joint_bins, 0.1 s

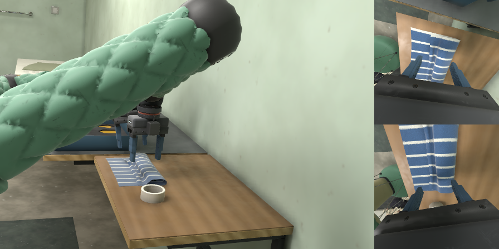R joints 122 2 -112 98 -60 67 169, 635 262 72, 0 0 -100, 100 9 0, 70. L joints 85 71 -71 124 90 -98 -43, 636 396 73, 13 -2 -99, 99 -10 13, 70. Torso joints 476. Camera 216 -846 476, 43 87 -24, 90 -41 11

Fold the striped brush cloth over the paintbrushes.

129 128 128 131 126 125 131 156 127 129 128 130 128 129 128 154 128
